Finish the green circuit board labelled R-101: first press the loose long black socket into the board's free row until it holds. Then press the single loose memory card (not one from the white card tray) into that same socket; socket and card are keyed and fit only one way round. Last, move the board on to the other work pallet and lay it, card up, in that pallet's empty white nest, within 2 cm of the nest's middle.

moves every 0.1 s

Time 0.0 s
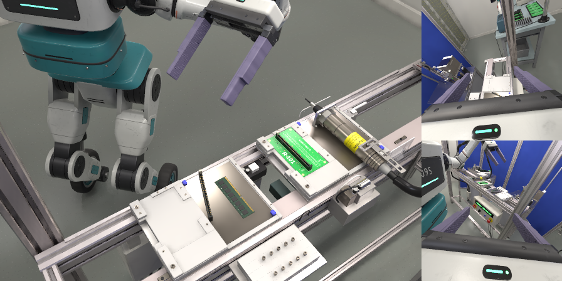C549 R366635428589534471473490404128e289675486 L498614381448554434432521571128e537639469

L500500500500500500460
L500508499500499500460
L500520496500496501460
L500533493501493502460
L501542491501490502460
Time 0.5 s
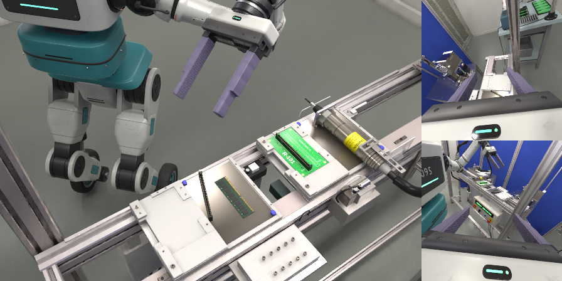C549 R366635428589534471473490404128e289675486 L498625379452554430427519565088e536646470

L501546491501487502460
L502546491502485503460
L502542492502483504460
L503537492502483503500e492523517
L505529495501485502500e484529503
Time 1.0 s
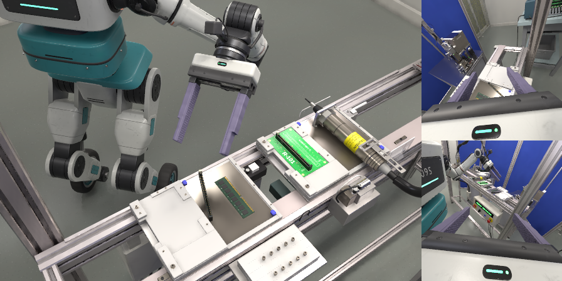C549 R366635428589534471473490404128e289675486 L499647374472554421410513541080e531665478

L503520497501489502500e469542478
L499514497501492502460e465539470
L499512496501493502478e470527477
L501514497501491502500e469524482
L502520497502488502500e458529480
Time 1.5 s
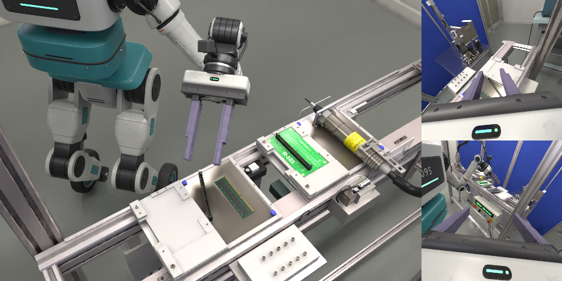C549 R366635428589534471473490404128e288675486 L500655373484553417404509525040e514683467

L502524496502485503500e450530481
L503524496502483503500e449526484
L503523496502482503500e452521488
L503521497502483503500e456516491
L503518498502485503500e460512494
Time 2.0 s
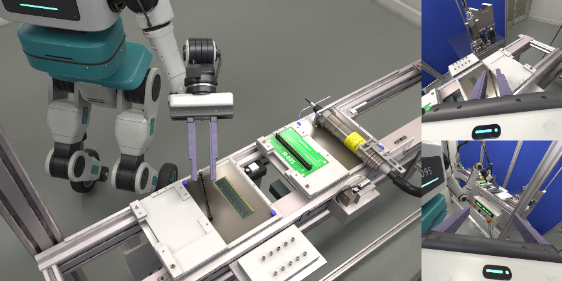C549 R366635428589534471473490404128e289675486 L501668371506556417400502495027e487696459

L503515499502488502500e466508496
L502513499501490501500e472506498
L502510499501492501500e478504499
L501506499501495501500e484502498
L500503499e492501499
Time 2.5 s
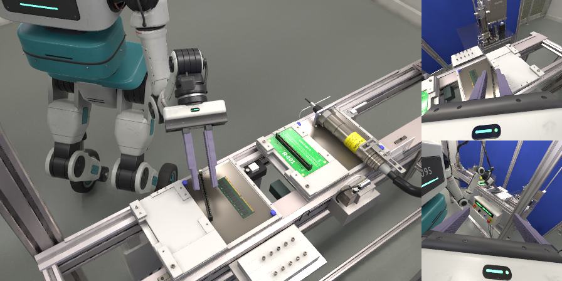C549 R366635428589534471473490404128e289675486 L502673370516557420402500481027e473699458

L500501500500499500500
hold
hold
hold
L501509500500500500492e489504504
L501518500e478506508
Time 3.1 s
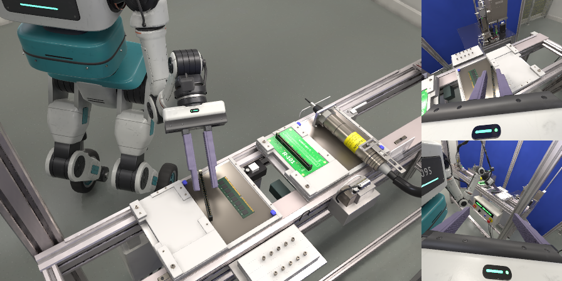C549 R366635428589534471473490404128e289675486 L502675370517557420402500480027e470700458

L500520500e474505508
L500516500e476502505
L500509500e485501502
L500503500e495500501
hold
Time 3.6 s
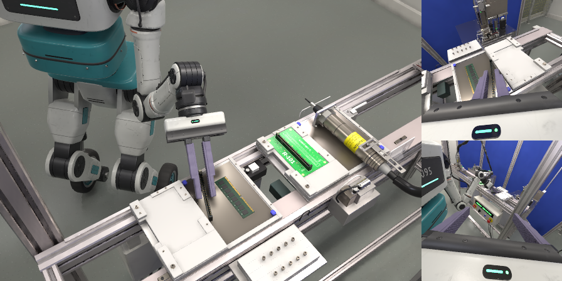C549 R366635428589534471473490404128e289675486 L502681370517557420402500480019e461701461

L500500500500500500482
hold
hold
hold
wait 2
L500488500e496494485
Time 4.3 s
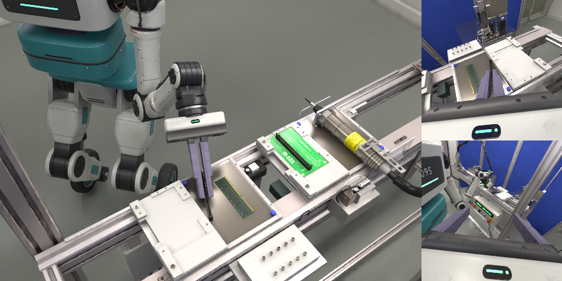C549 R366635428589534471473490404128e289675486 L502681370517558420402500480007e461701461

L502476501e493488471
L512473507500498500500e493483466
L526477514500495500500e494482468
L536486521500493500500e501486476
L543495524501491500500e512493488
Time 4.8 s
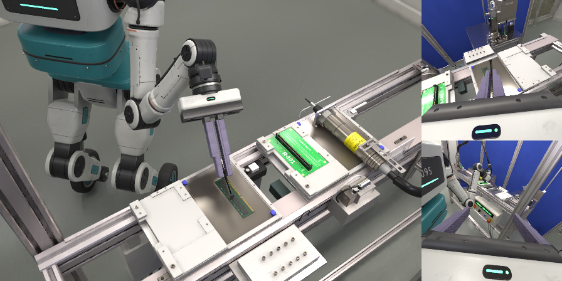C549 R366635428589534471473490404128e289675486 L514670377522557421404500473007e459694445

L546499525501491500500e520498496
L546499526500491500500e523499499
L545499526500491499500e524499500
L545500526501491499500e524498500
L545500526500491500500e524497501
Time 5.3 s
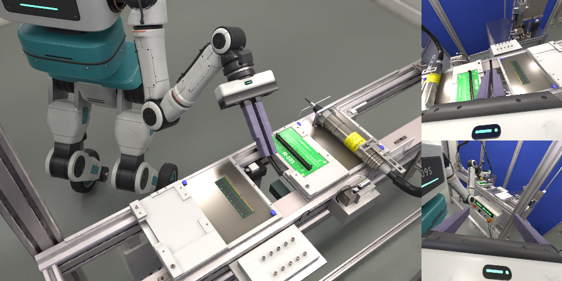C549 R366635428589534471473490404128e289675486 L539669391535557426410500457007e471692444

L545499526500491500500
L542499524500492500500
L537500521500492500500
L526508515500494499500
L515516509501496499500
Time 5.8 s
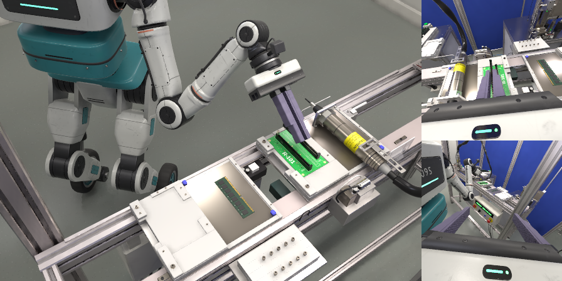C549 R366635428589534471473490404128e289675486 L558672402544557431416500446007e481691445

L507517504e492509510
L502514501
L500508500
L499503500
hold
hold
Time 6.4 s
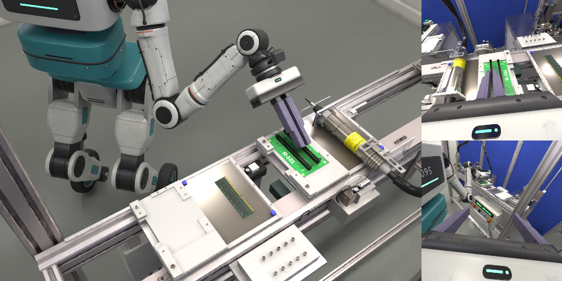C549 R366635428589534471473490404128e289675486 L559676402545558432416500445007e478693448

hold
L500502500499500500500
L500504500
L501505500
L500505499
L500505500501500500500
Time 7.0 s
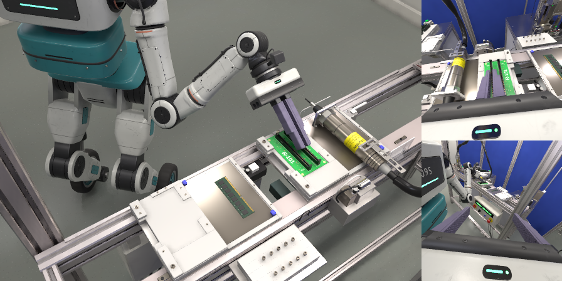C549 R366635428589534471473490404128e289675486 L559678402545556431416500445007e476694448

L500506500502500501500
L500506500
L500507500
hold
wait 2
L500503500
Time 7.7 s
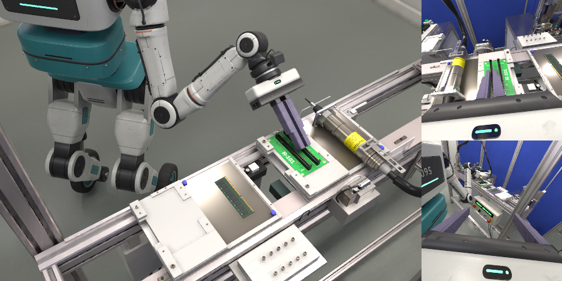C549 R366635428589534471473490404128e289675486 L559678402545557431416500445007e477694448

L500499500500500500500
hold
hold
L500499500
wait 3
L500501500
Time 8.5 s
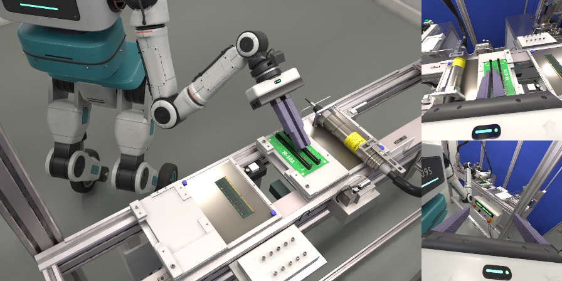C549 R366635428589534471473490404128e289675486 L559677402545557431416500445007e477694448

L500502500500500500514
L500501500500500500507
hold
hold
hold
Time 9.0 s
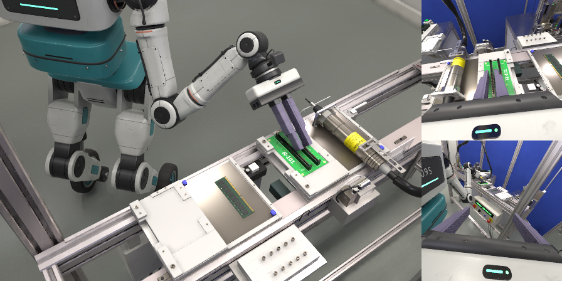C549 R366635428589534471473490404128e289675486 L559678402545557431416500445014e477694448

hold
L500498500
L500487500
L500477500
L500482500e505486481
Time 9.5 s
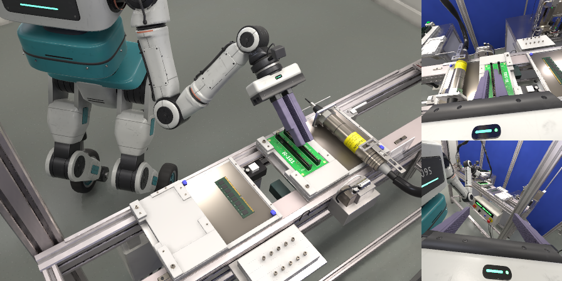C549 R366635428589534471473490404128e289675486 L559673402545557431416500445014e480692446

Le491482472
Le484479469
Le483476469
Le484473470
Le485471472
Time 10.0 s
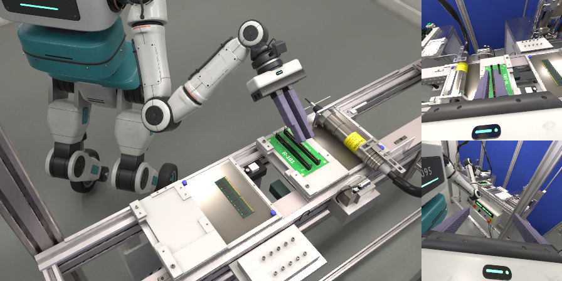C549 R366635428589534471473490404128e289675486 L559671402545557431416500445014e473680430

Le486470474
L500500499e488468476
Le489465478
Le490463480
Le491461482
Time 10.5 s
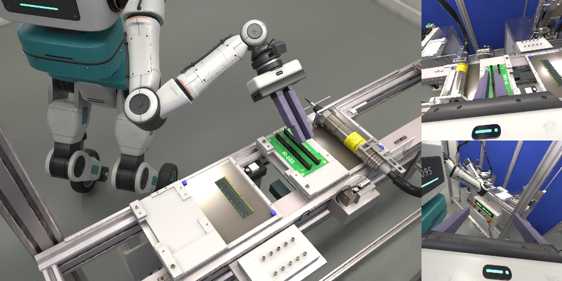C549 R366635428589534471473490404128e289675486 L559671402545557431416500445014e466661417

Le493460484
Le495460487
Le496457489
Le496456491
L499500500e500455495
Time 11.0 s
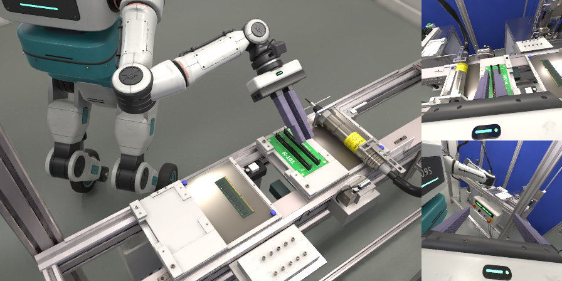C549 R366635428589534471473490404128e289675486 L559671402545556431416500445014e464638410

Le501455497
Le502455500
L499499500502500500540e504457504
L494496496506504499540e495473503
L490492492511507498540
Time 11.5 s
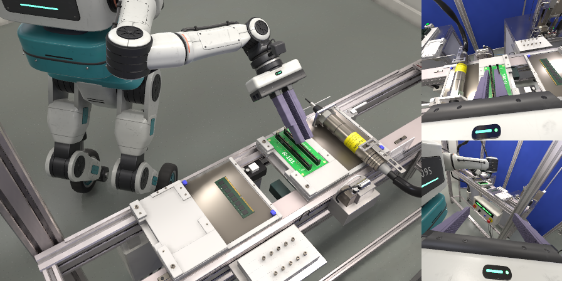C549 R366635428589534471473490404128e288675486 L558670402544559432415503447014e464617410

L487494491515509497540
L486500491516510497540
L486503490515510497540
L486503490515510497540
L486502491515510497539
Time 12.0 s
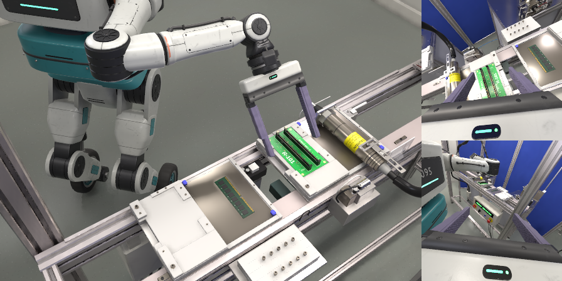C549 R366635428589534471473490404128e288675486 L550670396536574444408520467109e454620411

L487503491515510497500
L487503491515510497500
L486502491515510497500
L486502491515509497500
L487502491515510497500
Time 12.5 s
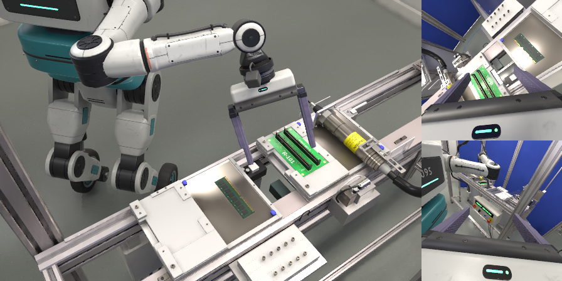C549 R366635428589534471473490404128e288675486 L543671391532586461406532492128e447624411

L488502491515510497500
L487502492515510497500
L487501492515510497500
L487501491515510496500
L488502491515510497500
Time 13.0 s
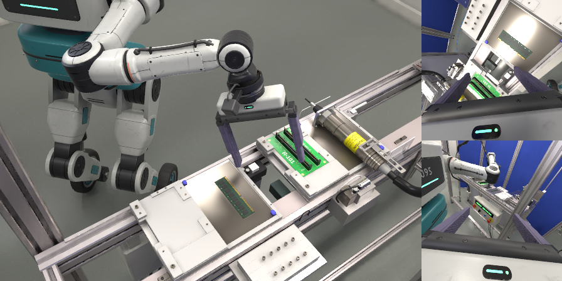C549 R366635428589534471473490404128e288675486 L536672387533593481409536520128e442628412

L488501492515510497500
L488501492515510497500
L487500491515510497500
L488500491515510497500
L488500492515510497500
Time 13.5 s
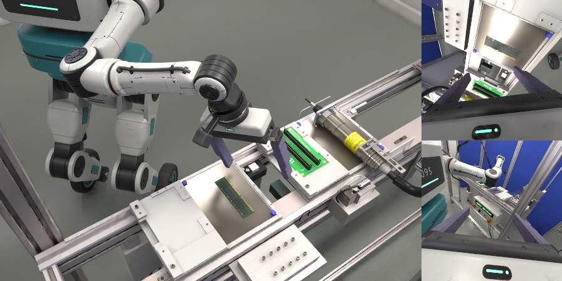C549 R366635428589534471473490404128e288675486 L529672382536593502417531547128e441632413

L489500492515510497500
L489500491515510497500
L489500491515510497500
L489499491515510497500
L488499491515510497500
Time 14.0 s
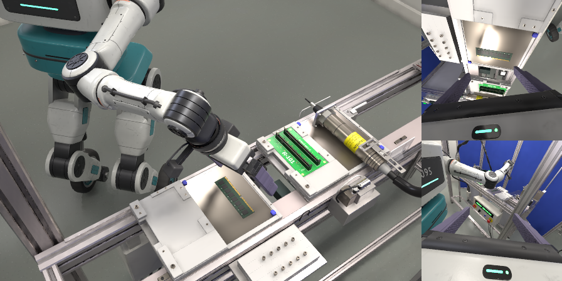C549 R366635428589534471473490404128e288675486 L524672378543588519429520567128e441635413

L489499491514509497500
L490499492514509497500e502499500
L490500492513509497500e502495498
L491502492511507498500
L494505494508506498500
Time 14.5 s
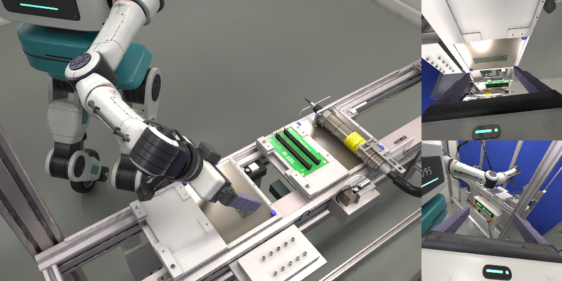C549 R366635428589534471473490404128e289675486 L518671373553578533442504582128e443635412

L497510497504503499500
L499513499501501500500
L500509500
hold
hold
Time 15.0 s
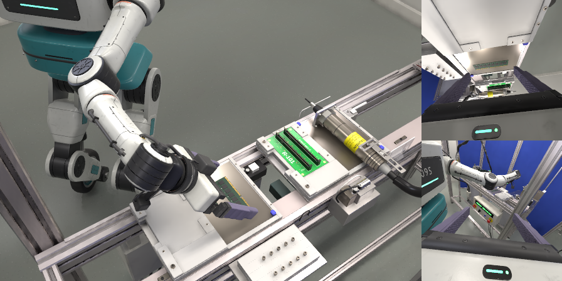C549 R366635428589534471473490404128e288675486 L516676372555575536446500584128e443637413

hold
hold
L501507501500500500492
L501514501
L500516501
L500513500
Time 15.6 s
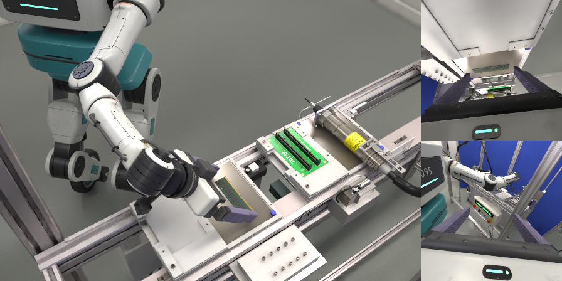C549 R366635428589534471473490404128e288675486 L517681372555575536446500584128e443640413

L500507500
hold
hold
L500501501500500500477
hold
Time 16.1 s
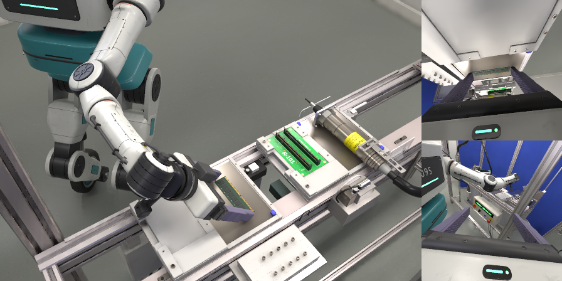C549 R366635428589534471473490404128e289675486 L517682372555575535446500584110e443641413

L501501500
hold
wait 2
L500488500
L501475501500500501500
L506470504497500505500
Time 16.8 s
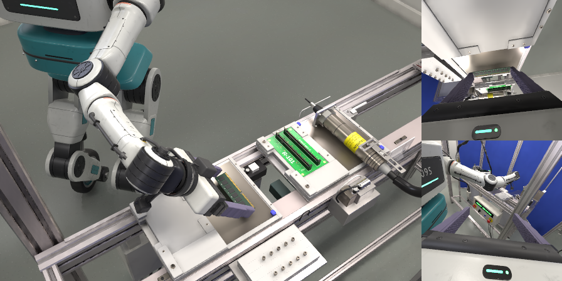C549 R366635428589534471473490404128e289675486 L517677372555576535446500584109e443639413

L512474509494499510500e503474497
L516485512491499514500
L517495513490500515500
L517500513490500515500
L517500513490500515500
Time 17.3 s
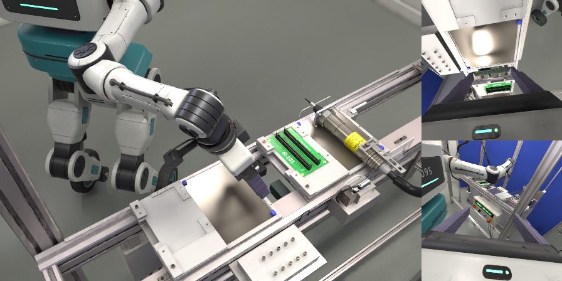C549 R366635428589534471473490404128e289675486 L525670379534591522445500584109e447627411

L517499513490500515500
L517498514490500515500
L517498514490500516500
L517498513490500516500
L518498513490499515500
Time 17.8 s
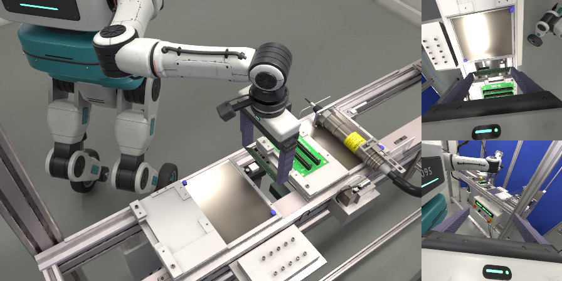C549 R366635428589534471473490404128e289675486 L534669386505600503446500584109e462616411

L517497513490499515500
L517496513490500516500
L517496514490500516500e546475515
L517496514489500515500e547472520
L517495513489500515500e549475526
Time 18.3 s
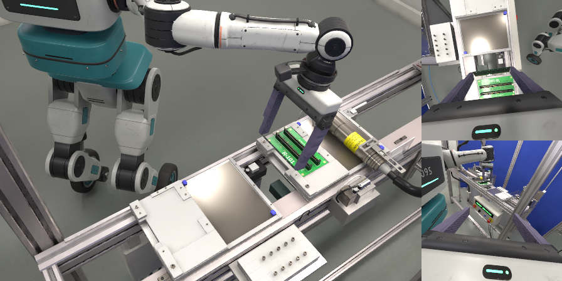C549 R366635428589534471473490404128e289675486 L544667393476596484445500584109e486604417

L518495513490500515500e552483530
L518495514490500515500e553489534
L518495514490500515500e552493540
L518494513489499515500e551503541
L517494512490499515500e547515541
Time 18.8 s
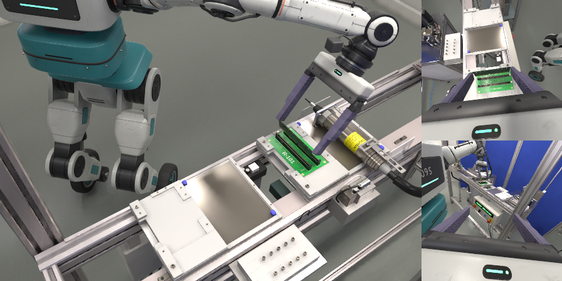C549 R366635428589534471473490404128e289675486 L553664401449580467445500584109e514599437

L516496512491500513500e543522540
L512504509493500510500
L508513506495499507500
L504516503
L502515501499500501500
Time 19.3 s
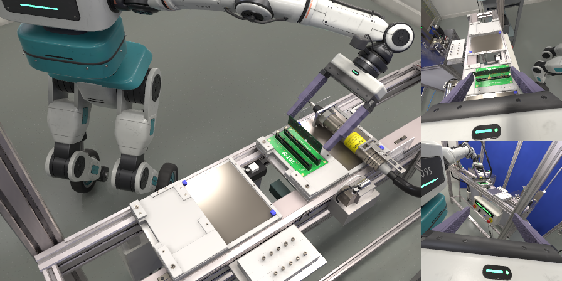C549 R366635428589534471473490404128e289675486 L559668405437566459445500584109e529611451

L500509500
hold
hold
hold
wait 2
L500500500
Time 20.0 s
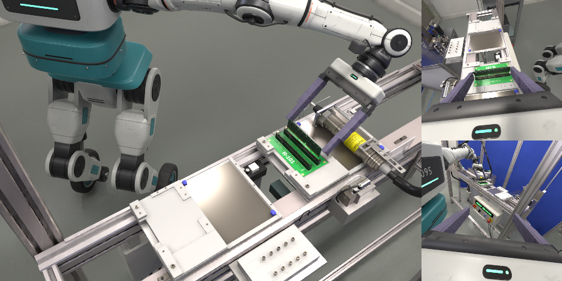C549 R366635428589534471473490404128e288675486 L559670405437566459445500584109e530613451

L500502500
L500504500
L500505500
L500505500
L500506500
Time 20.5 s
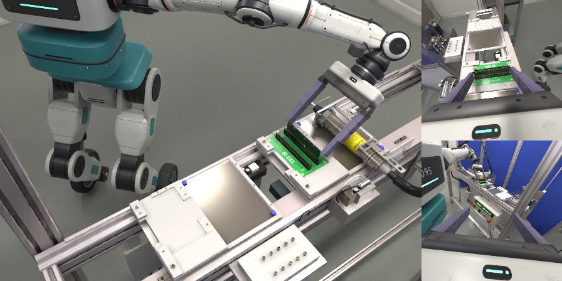C549 R366635428589534471473490404128e288675486 L559673405437566459445500584109e530614451

L500506500
L500505500
hold
L501502501500499500500
hold
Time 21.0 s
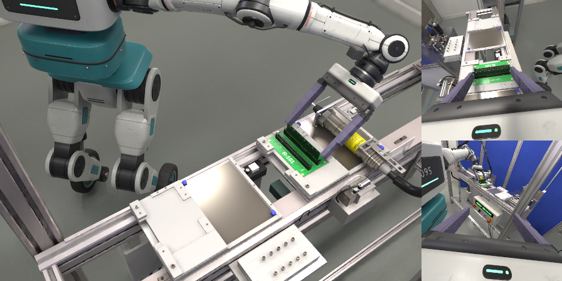C549 R366635428589534471473490404128e289675486 L559674405437565458445500583109e530615451

hold
L501504500
L501506500
L501507500
L501508500501500499500
L501509500502500498500
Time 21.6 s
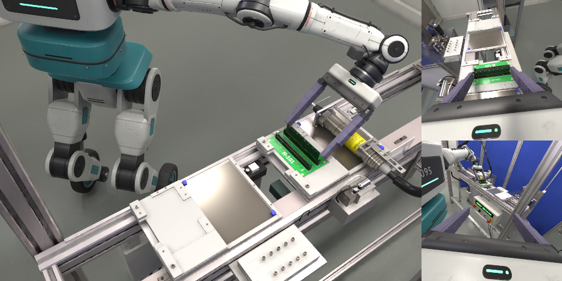C549 R366635428589534471473489404128e289675486 L559674405436565458445500583109e530616451

hold
hold
hold
hold
L502506500501500499500
L502503500
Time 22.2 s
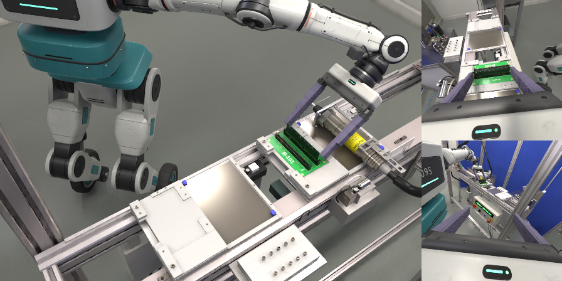C549 R366635428589534471473490404128e289675486 L559674405436565458445500584109e530616451

hold
hold
hold
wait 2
L502498501
L502494501
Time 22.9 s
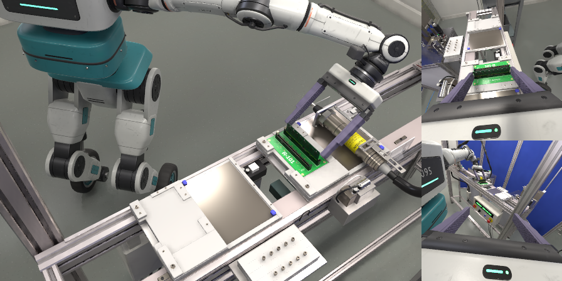C549 R366635428589534471473490404128e288675486 L559674405437565458445500584109e530615451

L500493499500500500500
hold
L500500500
hold
hold
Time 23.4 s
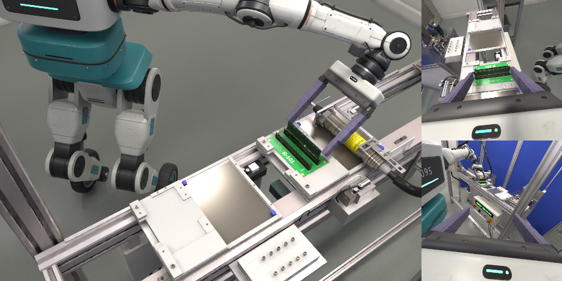C549 R366635428589534471473490404128e288675486 L559672405437566458445500584109e530614451

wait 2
L501502501
L500504501
L500505500
L500505499
L500505500
